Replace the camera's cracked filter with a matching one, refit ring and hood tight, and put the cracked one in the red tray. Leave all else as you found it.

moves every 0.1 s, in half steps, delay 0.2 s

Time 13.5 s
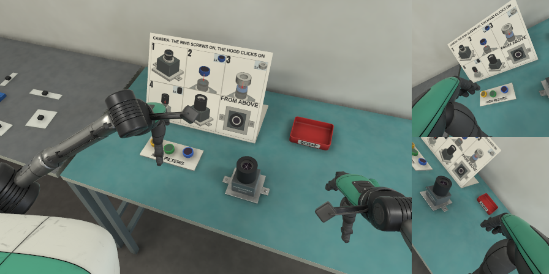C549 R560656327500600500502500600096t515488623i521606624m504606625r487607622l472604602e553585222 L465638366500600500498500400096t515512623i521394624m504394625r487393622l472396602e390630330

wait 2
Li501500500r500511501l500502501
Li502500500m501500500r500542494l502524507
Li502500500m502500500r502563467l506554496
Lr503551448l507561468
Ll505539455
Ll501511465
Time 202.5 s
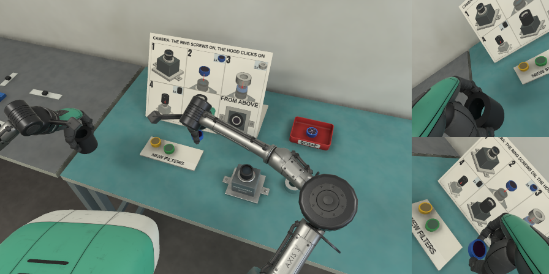C549 R485673398500600500502500600018t515524624i516570625m506544563r489543556l478542550e549630313 L401665393500600500481500402049t515487624i524422626m506423625r490457556l478458551e334649320

R562496457
R562496459
R560496462
R558500460498502500500
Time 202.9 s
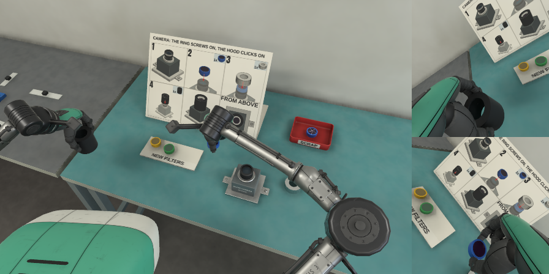C549 R497673389500600500502500600018t515524624i516569625m506544563r489543556l478542550e559635303 L401665393500600500481500402049t515487624i524422626m506423625r490457556l478458551e334649320

R556500460
R556502458
R554506460
R548512463
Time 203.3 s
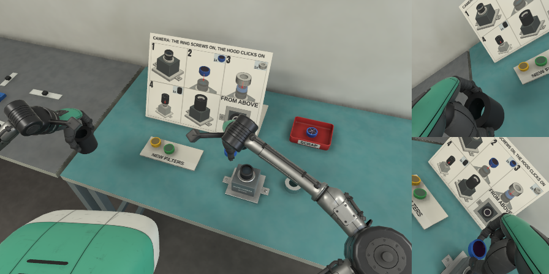C549 R509673381500600500503500600018t515524624i516569625m506544563r489543556l478542550e566641292 L401665393500600500481500402049t515487624i524422626m506423625r490457556l478458551e334649320

R535520472
R517526486
R504522496
hold
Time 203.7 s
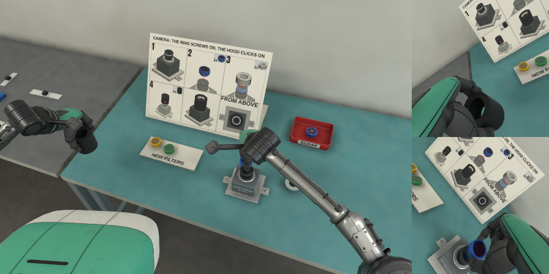C549 R517676375500600500503500600018t515524624i516569625m506544563r489543556l478542550e569648285 L401665393500600500481500402049t515487624i524422626m506423625r490457556l478458551e334649320

hold
R500500500
hold
hold
hold
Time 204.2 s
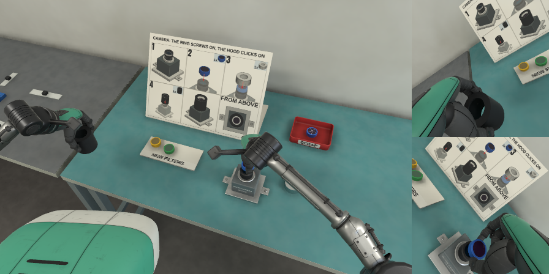C549 R517678375500600500503500600018t515524624i516569625m506544563r489543556l478542550e569648285 L401665393500600500481500402049t515487624i524422626m506423625r490457556l478458551e334649320

R498502500
R496508502
R494512503502498500500
R494510503
Rt502514497
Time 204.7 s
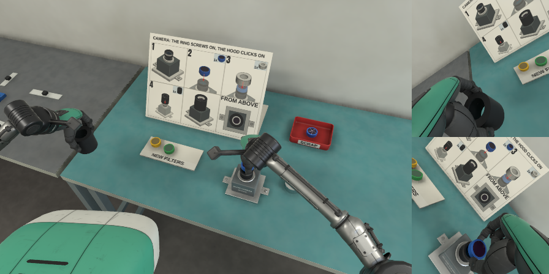C549 R517680375500600500502500600018t515524624i516569625m506544563r489543556l478542550e569648285 L401665393500600500481500402049t515487624i524422626m506423625r490457556l478458551e334649320

R500500500
hold
R500500500
hold
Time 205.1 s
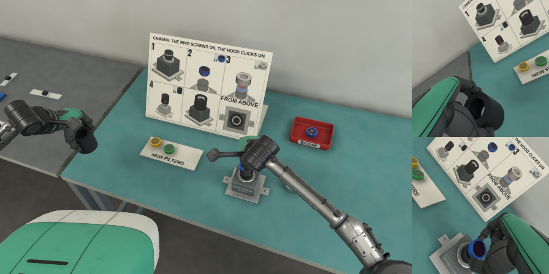C549 R516681375500600500502500600018t516524624i516569625m506544563r489543556l478542550e569648285 L401665393500600500481500402049t515487624i524422626m506423625r490457556l478458551e334649320

hold
R502498498
R502500496
hold
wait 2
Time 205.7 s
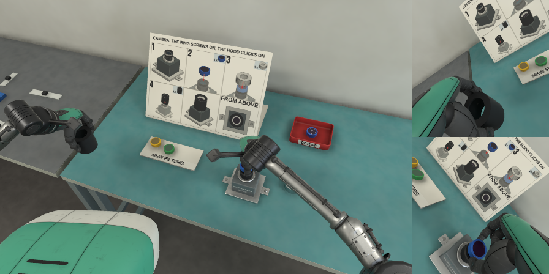C549 R516681375500600500502500600018t516524624i516569625m506544563r489543556l478542550e569649285 L401665393500600500481500402049t515487624i524422626m506423625r490457556l478458551e334649320

R502498500
R502500500
R502500500
R502502500
R502504500
hold
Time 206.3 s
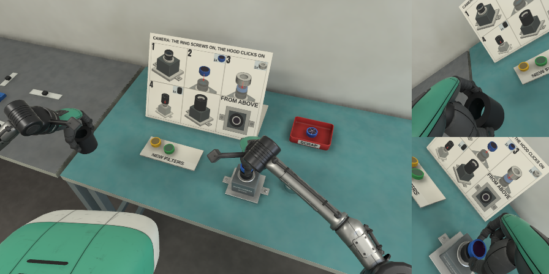C549 R517681375500600500502500600018t516524624i516569625m506544563r489543556l478542550e570649284 L401665393500600500481500402049t515487624i524422626m506423625r490457556l478458551e334649320

R500502500
R500502500
R500504498
R500506498
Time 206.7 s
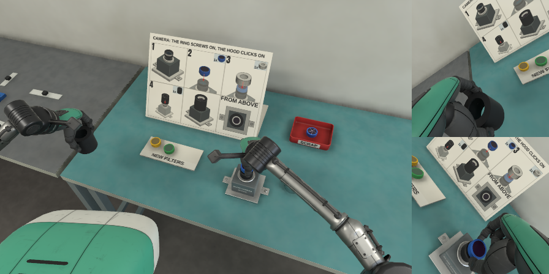C549 R517682375500600500502500600018t516524624i516569625m506544563r489543556l478542550e570649284 L401665393500600500481500402049t515487624i524422626m506423625r490457556l478458551e334649320

R500506500
R500504500
hold
R498504498
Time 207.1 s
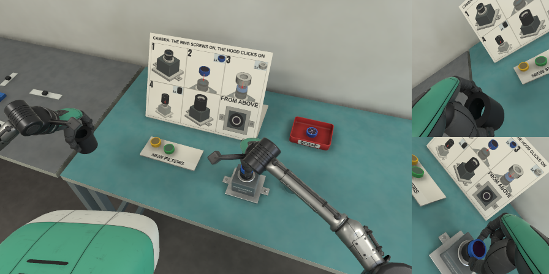C549 R517683375500600500502500600018t516524624i516569625m506544563r489543556l478542550e570649284 L401665393500600500481500402049t515487624i524422626m506423625r490457556l478458551e334649320

hold
R500500500
hold
hold
hold
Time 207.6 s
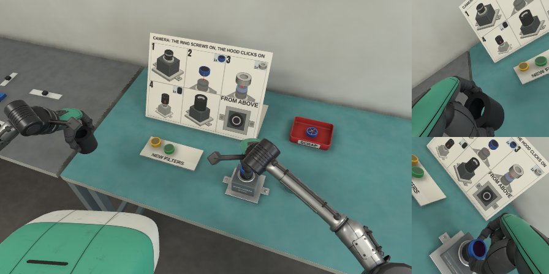C549 R517683375500600501502499600018t516524624i516569625m506544563r489543556l478542550e570649284 L401665393500600500481500402049t515487624i524422626m506423625r490457556l478458551e335649320

R500500498
hold
Rt501513497i501487497
Rt500506499i500494499
Rt500499500i500501500
hold
Rt500498500i500501500
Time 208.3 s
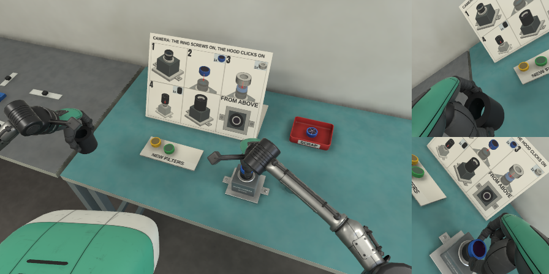C549 R517683375500600500502500600020t516523624i515571625m506544563r489543556l478542550e570649284 L401665393500600500481500402049t515487624i524422626m506423625r490457556l478458551e334649320

Rt500498500i500502500
Rt500496500i500504500
Rt500491500i500509500m500499505r500498504l500498504 Li497523495m500519494
Rt500486500i500514500m500500506r500499503l500499503
Ri500511500m500500506r500498507l501498506
Rm500500506r500499504l501499502
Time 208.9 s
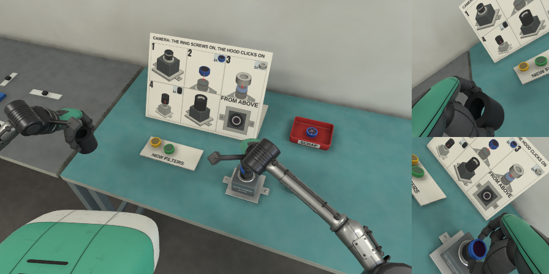C549 R517683375500600500502500600030t516516624i515578626m506544566r490542558l478541552e570649284 L401665393500600500481500402049t515487624i524422626m506423626r490457556l478458551e334649320

Rm500499505r500500504l500500502
Rr500500502l500500502
Rt499500500m500500502r500500502
Rr500500502
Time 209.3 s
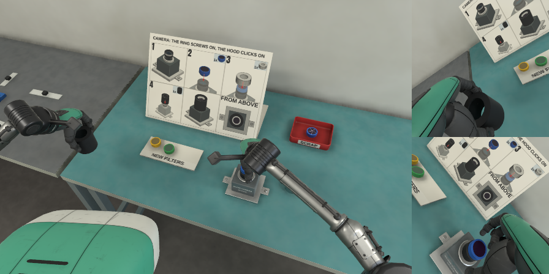C549 R517683375500600500502500600043t516507624i515587626m506543573r490541563l478540556e570649284 L401665393500600500481500402049t515487624i523422626m506423626r490457556l478458551e334649320

Rr500500502l500500502
hold
Rr500499501
R500496500l501500501
R500484500
R500470500
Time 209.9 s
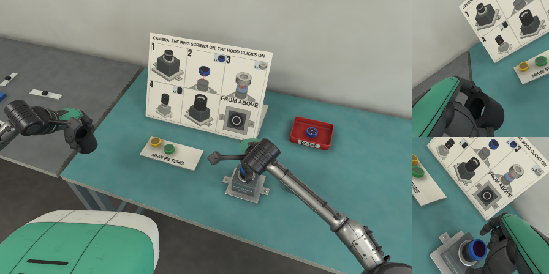C549 R517683375500600500502500600043t515507624i515587626m506543574r490541566l478539559e570649284 L401665393500600500481500402049t515487624i523422626m506423626r490457556l478458551e334649320

R504456500
R514452499
R534458499
R556476496
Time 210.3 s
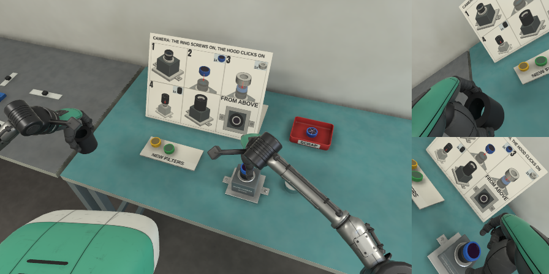C549 R518675375500600501502499600043t515507624i515587626m506543574r490540566l479539560e569647285 L401665393500600500481500402049t515487624i523422626m506423626r490457556l478458551e334649320

R570494497
R576506494
R576510494
R574510492
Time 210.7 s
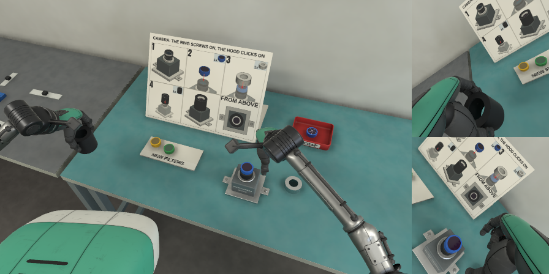C549 R530673374500600500502500600043t515507624i515587626m506543574r490540566l479539560e571652279 L401665393500600500481500402049t515487624i523422626m506423626r490457556l478458551e334649320

R572512493
R570518493
R562534496498502498500
R548550497
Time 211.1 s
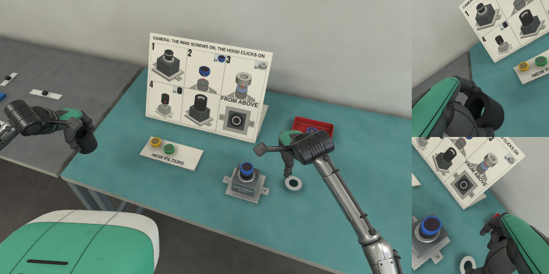C549 R545676373500600501502499600043t515507624i515587626m506543574r490540566l479539560e572658274 L401665393500600500481500402049t515487624i523422626m506423626r490457556l478458551e334649320

R528564497
R514568497
R506566495
R502558496
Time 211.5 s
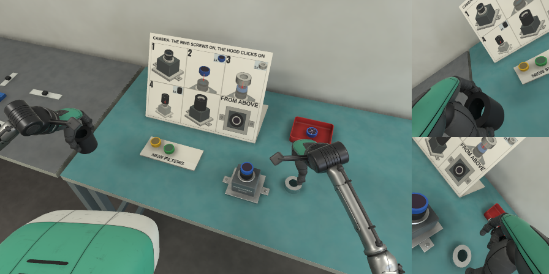C549 R552687372500600499503501600043t515507624i515587626m506543574r490540566l479539560e572664270 L401665393500600500481500402049t515487624i523422626m506423626r490457556l478458551e334649320

R500544498
R500530500
R500514500
hold
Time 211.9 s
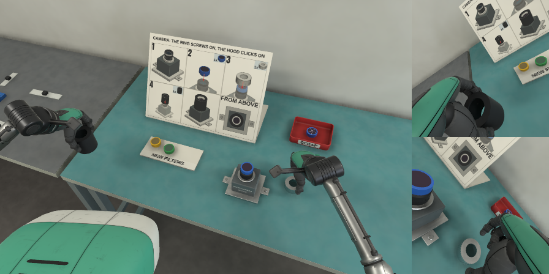C549 R552697372500600499503501600043t515507624i515587626m506543574r490540566l479539560e572667267 L401665393500600500481500402049t515487624i523422626m506423626r490457556l478458551e334649320

hold
R498506500
R498514502e500494498
R498522502
R500524500
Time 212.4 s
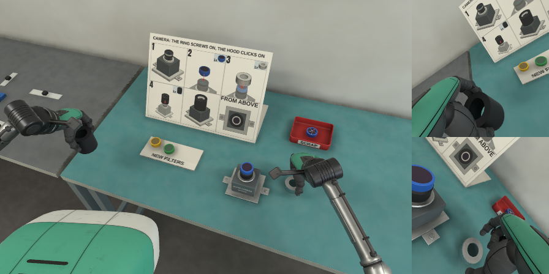C549 R552699372500600500503500600043t515507624i515587626m506543574r490540566l479539560e572667267 L401665393500600500481500402049t515487624i523422626m506423626r490457556l478458551e334649320

R500526500
R498520502
hold
R500502500
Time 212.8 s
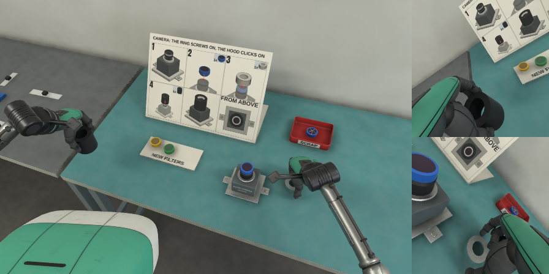C549 R552703372500600499503501600043t515507624i515587626m506543574r490540566l479539560e572667267 L401665393500600500481500402049t515487624i523422626m506423626r490457556l478458551e334649320

hold
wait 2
Rt500504500i499495500
hold
Rt500504500i500496500
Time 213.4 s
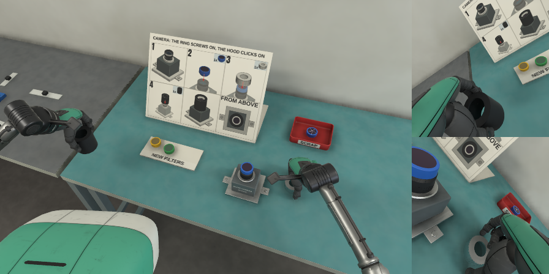C549 R552704373500600499503500600043t515507624i515587626m506543574r490540566l479539560e572667267 L401665393500600500481500402049t515487624i523422626m506423626r490457556l478458551e334649320

Rt500504500i500495500
Rt500504500i500495500
Ri500495500
Rt500503500i500495500
